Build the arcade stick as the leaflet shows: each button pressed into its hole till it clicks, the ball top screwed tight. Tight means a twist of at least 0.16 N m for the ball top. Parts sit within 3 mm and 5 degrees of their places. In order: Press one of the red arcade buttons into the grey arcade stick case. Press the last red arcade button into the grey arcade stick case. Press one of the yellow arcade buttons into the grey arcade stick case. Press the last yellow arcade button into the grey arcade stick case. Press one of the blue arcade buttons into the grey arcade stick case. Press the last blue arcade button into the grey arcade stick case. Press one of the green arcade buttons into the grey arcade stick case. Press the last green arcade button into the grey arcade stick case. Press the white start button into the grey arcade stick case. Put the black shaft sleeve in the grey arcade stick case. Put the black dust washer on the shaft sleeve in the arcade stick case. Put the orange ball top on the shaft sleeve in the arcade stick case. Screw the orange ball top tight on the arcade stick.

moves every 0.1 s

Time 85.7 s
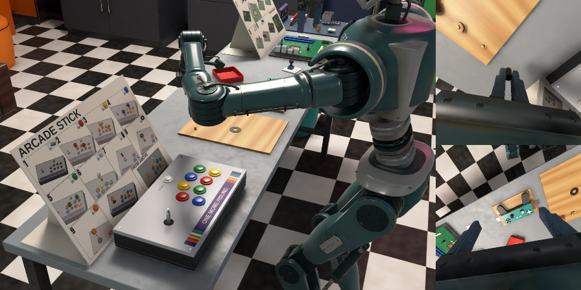C532 R581627634500600500441500419110e654566649 L486670564499600500510500400011e499625488

L495497445
L494498445
L495498445
L495498445
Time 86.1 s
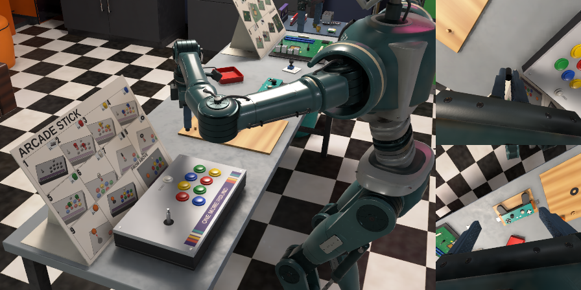C532 R581627634500600500441500419110e654566649 L483668538500600500510500400011e505623466

L494497445
L495497445
L496498446
L496497446
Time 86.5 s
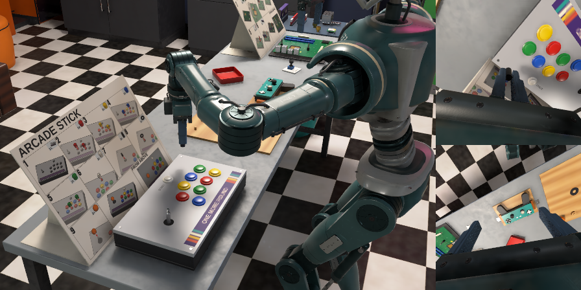C532 R581627634500600500441500419110e654566649 L481667515500600500510500400011e516619449

L496497445
L496497444
L496498444
L495498445
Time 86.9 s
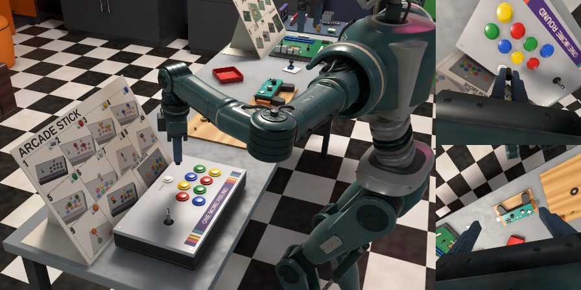C532 R581627634500600500441500419110e654566649 L479666492500600500510500400011e530614436

L495498445e528493482
L495497445
L496498446
L497500450
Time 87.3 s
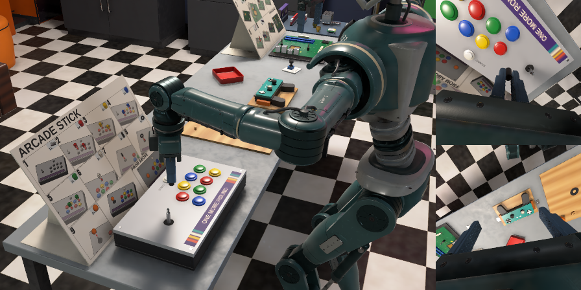C532 R581627634500600500441500419110e654566649 L477665469500600500510500400011e541611429

L497502456
L497507471
L498512487
L499510496
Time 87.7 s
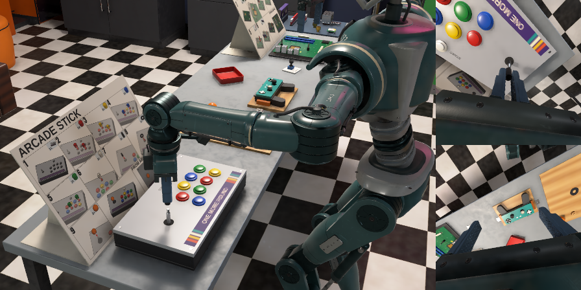C532 R581627634500600500441500419110e654566649 L476668456500600500510500400011e545609427

hold
hold
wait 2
L501501501
L501502501
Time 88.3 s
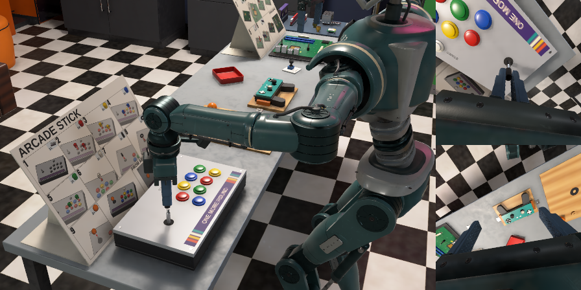C532 R581627634500600500441500419110e654566649 L476669456500600500510500400011e545609427

L501504500
L500505500
L500506500
L500506501
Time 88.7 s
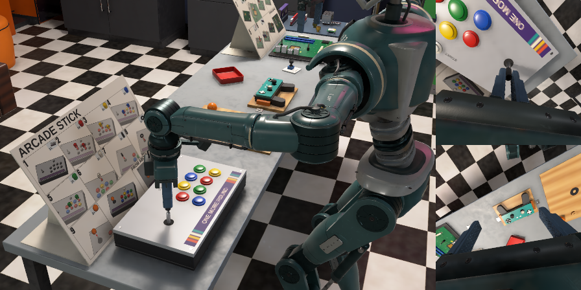C532 R581627634500600500441500419110e654566649 L476671456500600500510500400011e545609427

L500506501
L500506500
L500506500
L500506500
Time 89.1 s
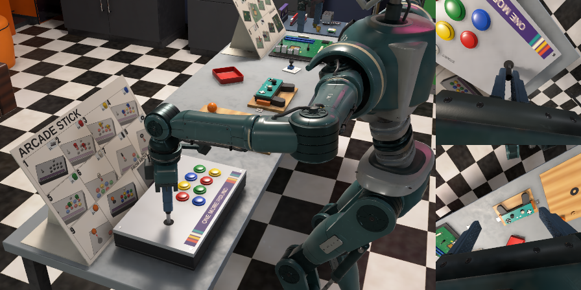C532 R581627634500600500441500419110e654566649 L476673456500600500510500400011e545609427

L500506500
L500506500
L500506500
L500506500
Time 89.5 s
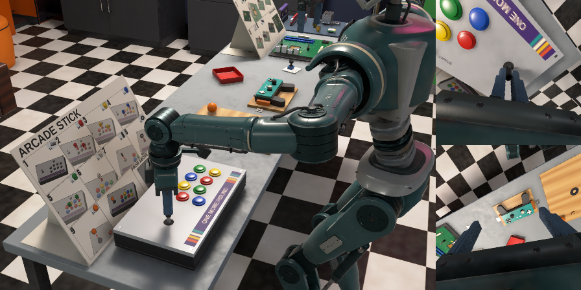C532 R581627634500600500441500419110e654566649 L476676456500600500510500400011e545609428

L500506500
L500506500e499503500
L500506500e499504500
L500506500
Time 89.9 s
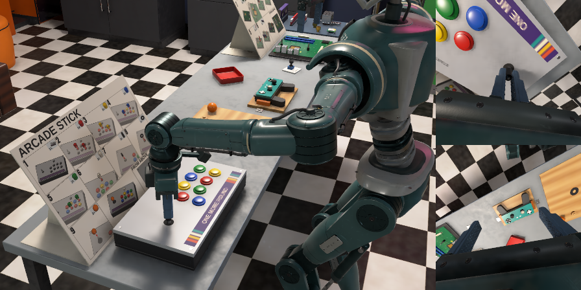C532 R581627634500600500441500419110e654566649 L476679456500600500510500400011e544610428

L501506500
hold
hold
L500500500500500500515
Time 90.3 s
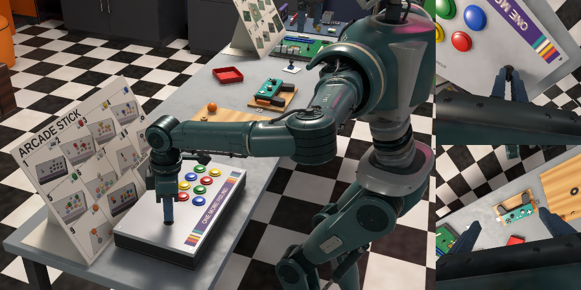C532 R581627634500600500441500419110e654566649 L476680456500600500510500400011e544610428

L500500500500500500510
hold
L500493500
L501481501500500500530
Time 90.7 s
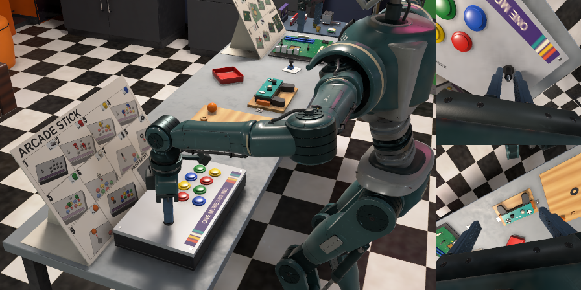C532 R581627634500600500441500419110e654566649 L476679456500600500510500400021e545610428

L505475514
L510477532
L514486545
L518495550
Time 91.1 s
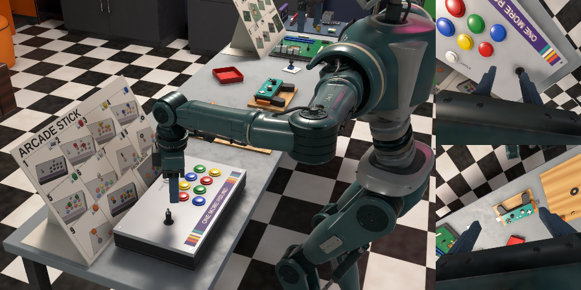C532 R581627634500600500441500419110e654566649 L479671464499600500510500400046e544610428

L520500552
L520502554
L518502555
L518501554
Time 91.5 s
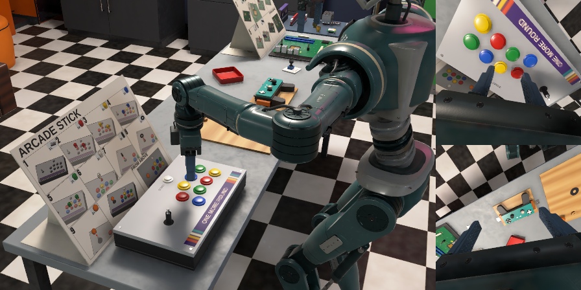C532 R581627634500600500441500419110e654566649 L488671489499600499510499400051e536612432

L517500553
L516500553
L516500554
L518500553e464512533
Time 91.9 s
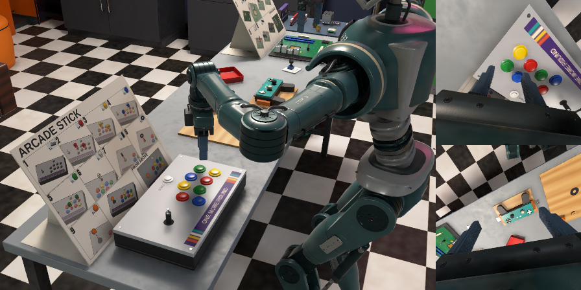C532 R581627634500600500441500419110e654566649 L496671511500600499510499400051e522617442

L518501553
L518501553
L518502552
L516502552
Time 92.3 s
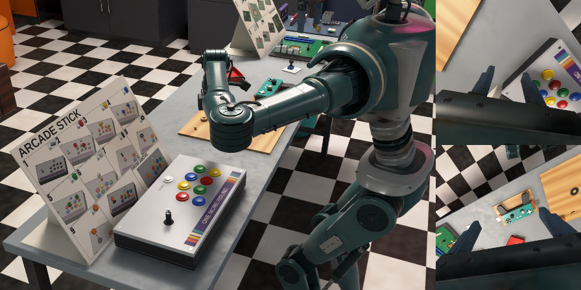C532 R581627634500600500441500419110e654566649 L503671531500600499510499400051e509622459

L516501553e476508551
L516499553e480506554
L516498553e484505557
L517500553e488504555
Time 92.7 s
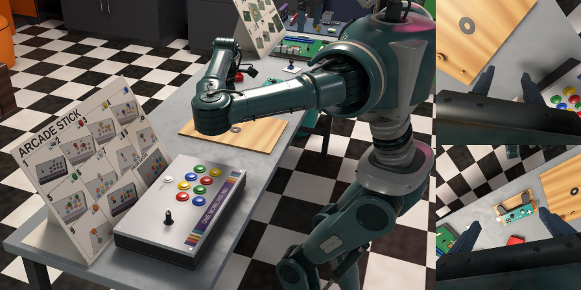C532 R581627634500600500441500419110e654566649 L509671553500600499510499400051e500626482

L517505553
L517511552
L515522543
L512532532
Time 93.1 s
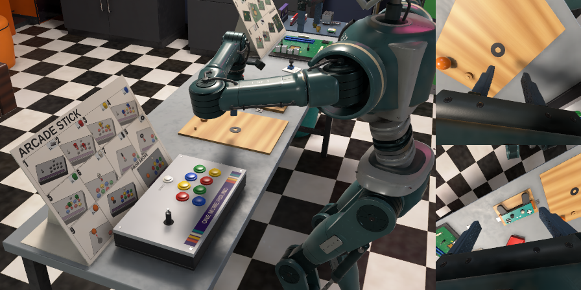C532 R581627634500600500441500419110e654566649 L517676577500600499510499400051e499629505

L507532519
L504525511
L501514506
hold
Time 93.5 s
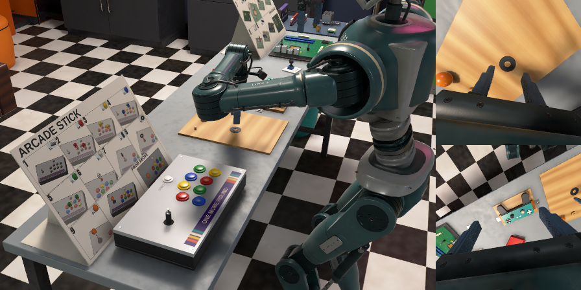C532 R581627634500600500441500419110e654566649 L520686583500600499510499400051e500634510

L500501500
hold
hold
L500504500
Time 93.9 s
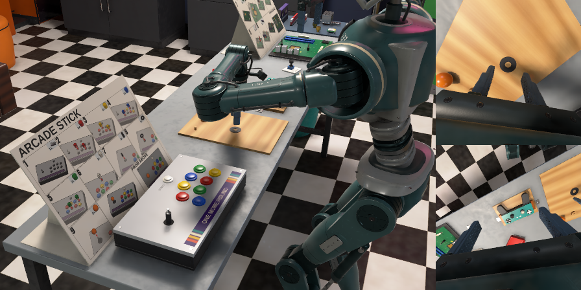C532 R581627634500600500441500419110e654566649 L520686583500600500510500400051e500634510

L500509501
L500514501
L500517501
L501516500
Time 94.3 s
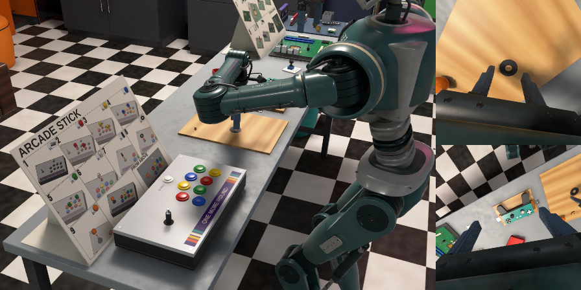C532 R581627634500600500441500419110e654566649 L520692583500600499510499400051e501636510

L501513500
L500510500
L500507500
L500504500
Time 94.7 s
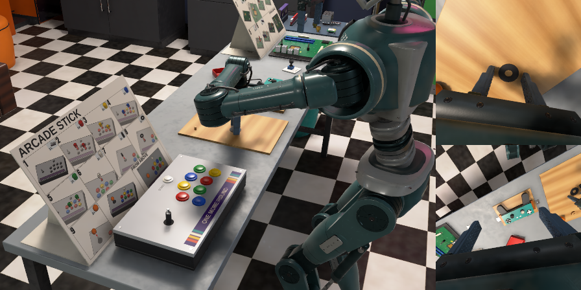C532 R581627634500600500441500419110e654566649 L520696583500600500510500400051e502638510

hold
L500502500500500500460
L500502500500500500460
L500502500500500500460
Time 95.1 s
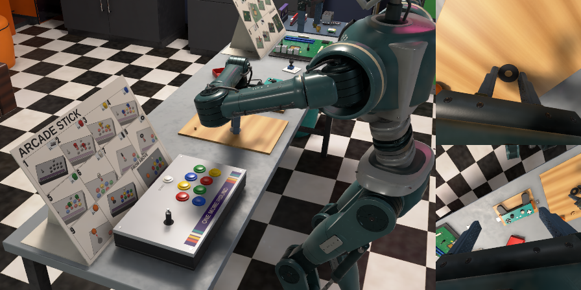C532 R581627634500600500441500419110e654566649 L520696583500600500510500400035e502638510

L500502500500500500461
hold
hold
L501489500
L500474499
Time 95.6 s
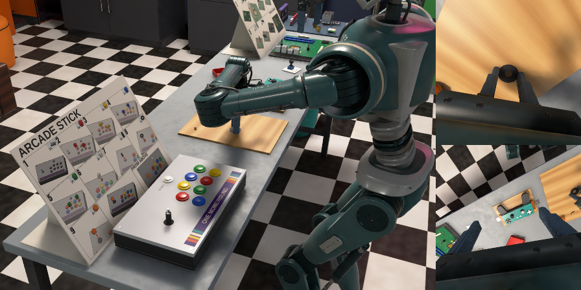C532 R581627634500600500441500419110e654566649 L520695583500600500510500400034e501638510

L498459495
L495454486
L490461472
L485475458
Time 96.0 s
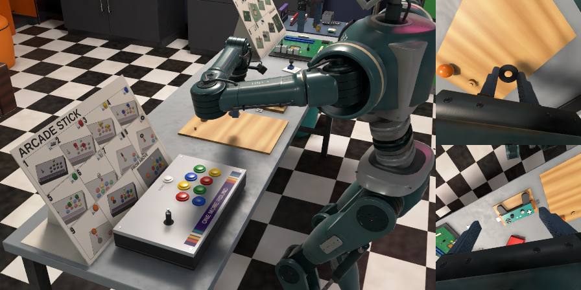C532 R581627634500600500441500419110e654566649 L518678577499600500510500400034e499630505

L482488448
L481494444
L482496445
L483496446
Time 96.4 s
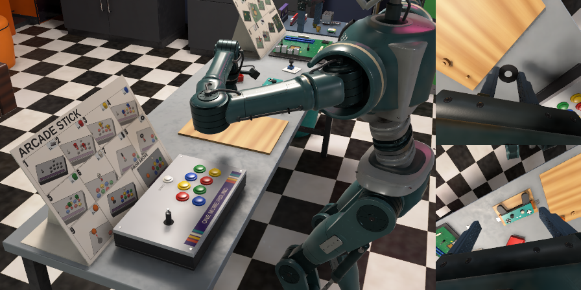C532 R581627634500600500441500419110e654566649 L510674555500600500510500400034e500627481

L483496446
L483495445
L482495446
L481496446
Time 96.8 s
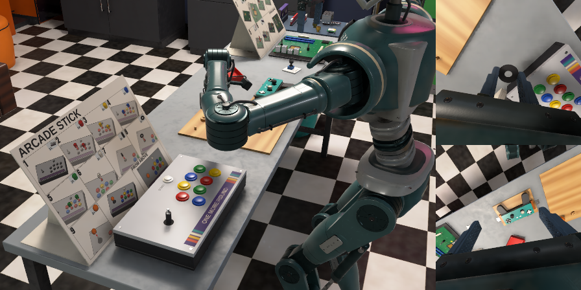C532 R581627634500600500441500419110e654566649 L504672535500600500510500400034e510622457

L481497446
L482497445
L482497445
L481497444
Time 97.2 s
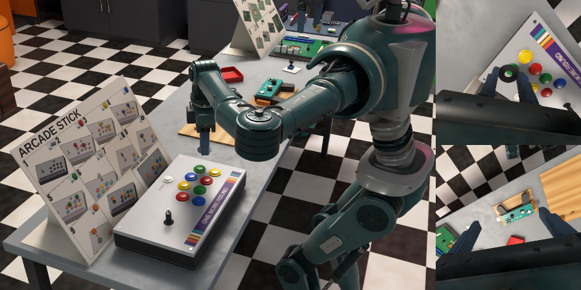C532 R581627634500600500441500419110e654566649 L496671512500600500509500400034e524617440

L482497445
L483498447
L483498448e527492484
L482497448e524495487
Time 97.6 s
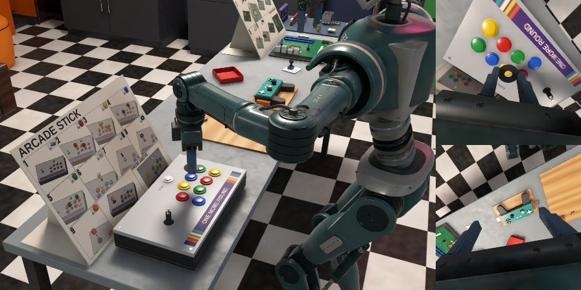C532 R581627634500600500441500419110e654566649 L487670487500600500510500400034e537612431

L482497447e522496489
L482497447e517497492
L482498447
L483499452
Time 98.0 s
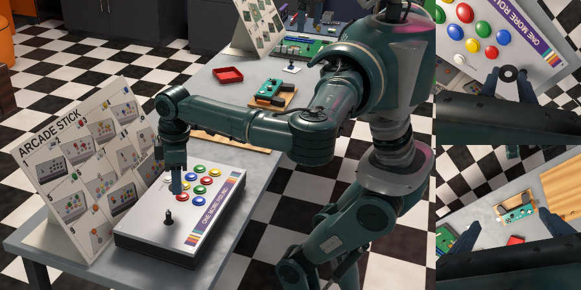C532 R581627634500600500441500419110e654566649 L480668465500600500510500400034e545610427

L489509467
L494518486
L498519497
L499514500
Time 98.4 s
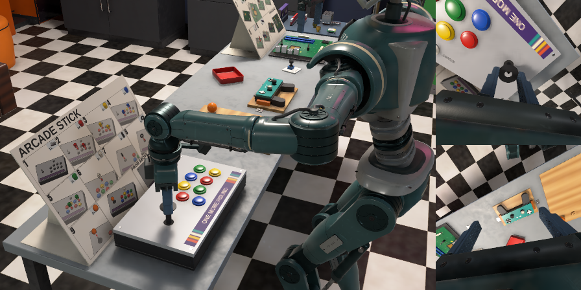C532 R581627634500600500441500419110e654566649 L476674456500600500510500400034e545610427

hold
L500502500
hold
hold
L501500500500500502500
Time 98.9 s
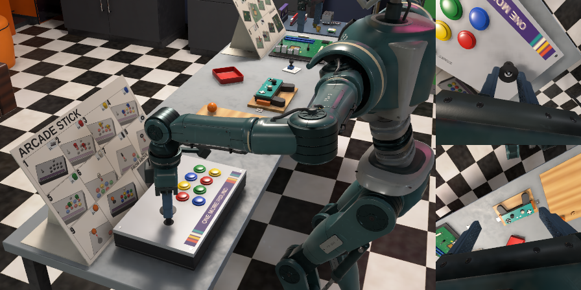C532 R581627634500600500441500419110e654566649 L476676456500600500510500400034e545610427

L502501500499500506500
L503502500499500510500
L502502500499500513500
L501503500499500513500
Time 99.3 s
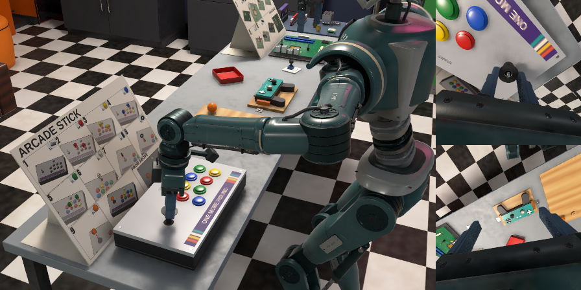C532 R581627634500600500441500419110e654566649 L477676456489599499510500400034e551608425

L500502500499500509500
L498502500500500503500
L498502500501500497500
L498503500501500492500
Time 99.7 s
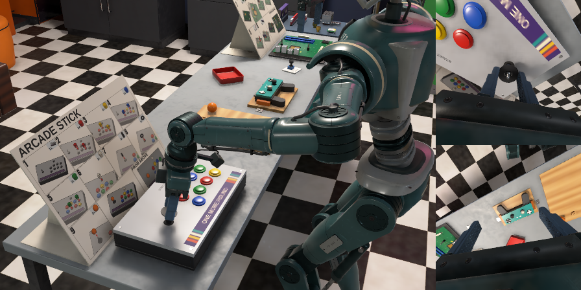C532 R581627634500600500441500419110e654566649 L477677456480598498510500400034e553607425

L500504500501500490500
L501505501501500489500
L502505500501500490500
L501505500500500492500
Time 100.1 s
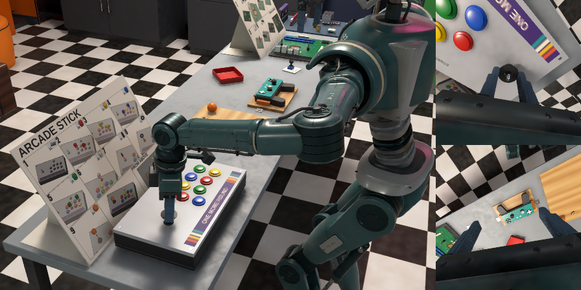C532 R581627634500600500441500419110e654566649 L477679456495600500510500400034e547609427

L501506500500500495500
L501507500
L501506500
L501506500
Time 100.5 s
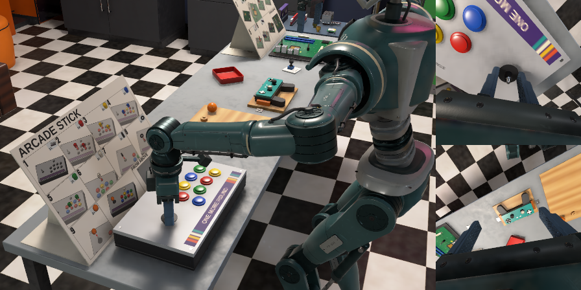C532 R581627634500600500441500419110e654566649 L477681456499600500510500400034e544609428

L500506500
L500506500
L500504500
L500502500
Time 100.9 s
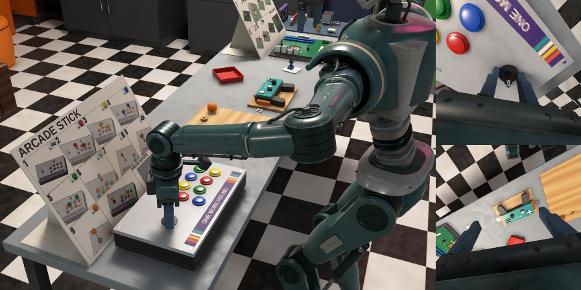C532 R581627634500600500441500419110e654566649 L477684456500600500510500400034e544609428

hold
hold
L500500500500500500514
L500500500500500500511
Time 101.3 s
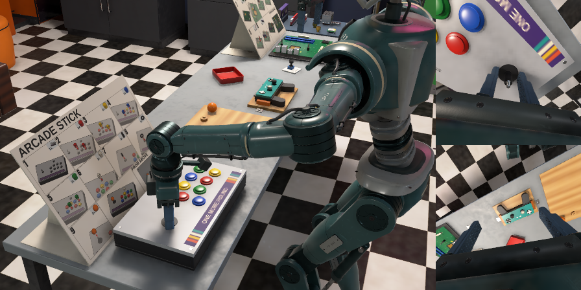C532 R581627634500600500441500419110e654566649 L477684456500600500510500400040e544609428

hold
hold
L500496500
L500484500e504503498
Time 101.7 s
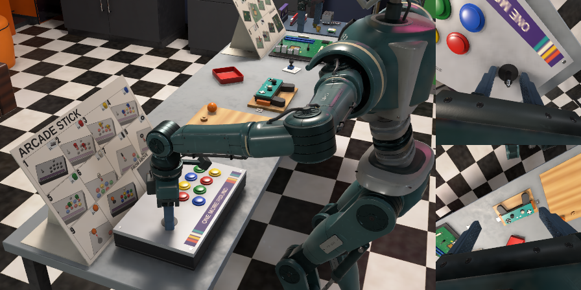C532 R581627634500600500441500419110e654566649 L477683456500600500510500400045e544609428

L501472504500500500504
L503467517500499500500
L505471532500498500500
L507484546500496500500
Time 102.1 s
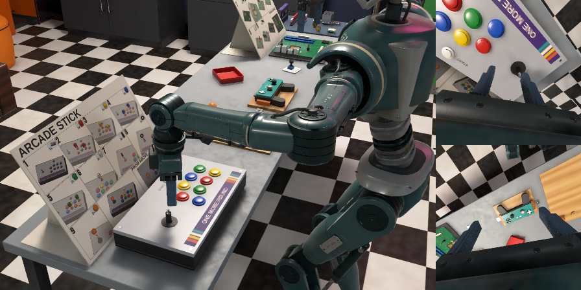C532 R581627634500600500441500419110e654566649 L478671462499600500511500401049e544610428

L509496553500495499500
L509502557500496499500
L508503557500496500500
L507502557500495500500
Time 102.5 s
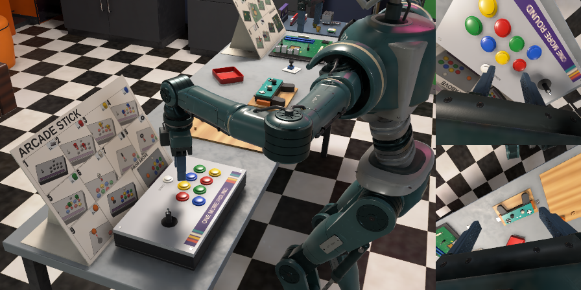C532 R581627634500600500441500419110e654566649 L482671488500600499519499402049e534613433

L507501556501495500500
L509500556501495500500
L511500556500495500500
L510500556500496500500
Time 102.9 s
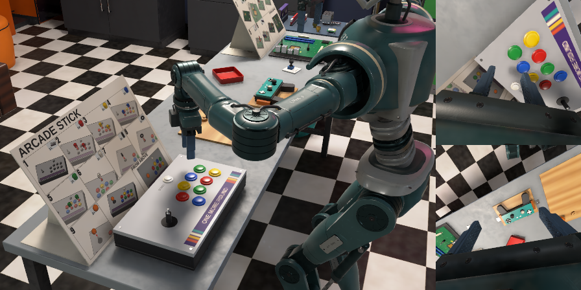C532 R581627634500600500441500419110e654566649 L486671509500600499525499403049e521618443

L508501557501496500500e467510538
L508501557501495500500
L508500557500495500500
L508501556500495500500
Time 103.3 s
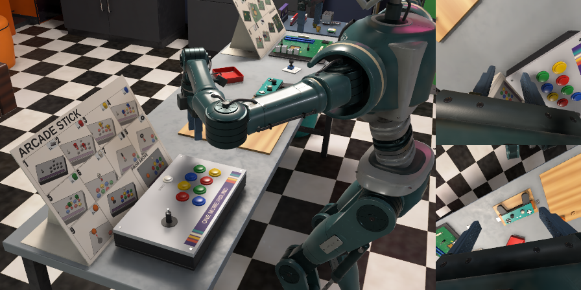C532 R581627634500600500441500419110e654566649 L490671536500600499532499405049e508622461

L508501557500495500500
L507501556501496500500
L507500557501496500500
L508500557500495500500
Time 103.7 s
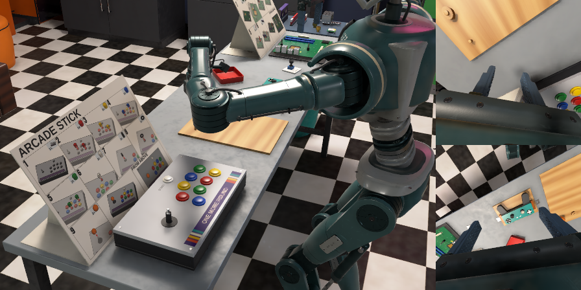C532 R581627634500600500441500419110e654566649 L493671560500600499538499408049e500626483

L509500558500495500500
L509500558501496501500
L509501558501496501500
L508501558501495500500
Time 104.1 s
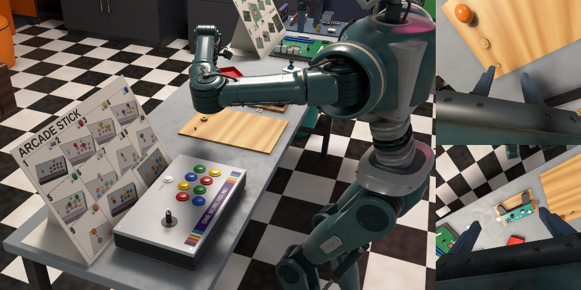C532 R581627634500600500441500419110e654566649 L497671584500600499545499411049e499626507

L507501559501495500500
L506503557501495500500
L506509553500496501500
L506521544
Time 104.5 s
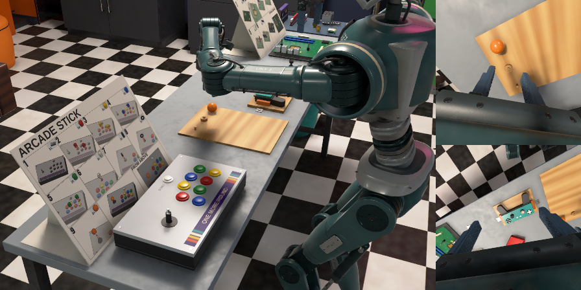C532 R581627634500600500441500419110e654566649 L500674607500600499551499414049e505626530

L505530534
L502528521501500500500
L500520511
L499510504
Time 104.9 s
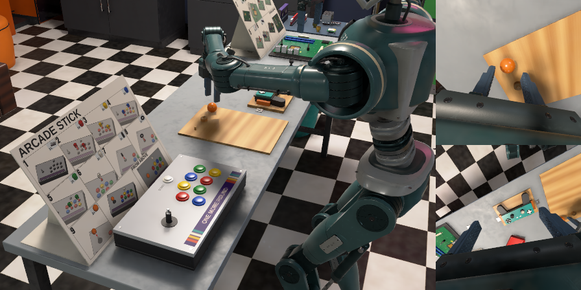C532 R581627634500600500441500419110e654566649 L501684615500600499551499414049e511629541

hold
hold
L500501500
L500507500
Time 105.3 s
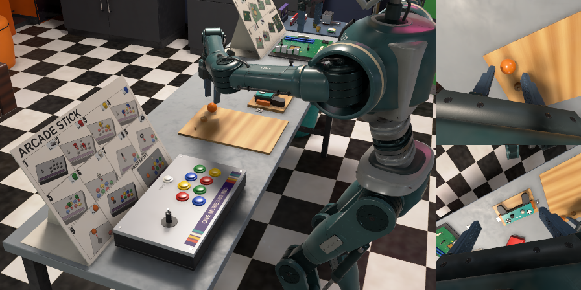C532 R581627634500600500441500419110e654566649 L501684615500600499551499414049e511630541

L499514500
L499518501
L500519501
L501517500
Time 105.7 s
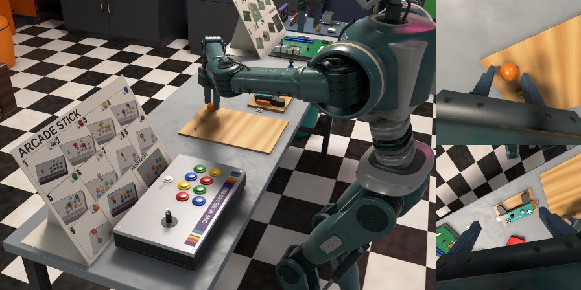C532 R581627634500600500441500419110e654566649 L501691615500600499551499414049e512633541

L500512500
L499506500
hold
hold
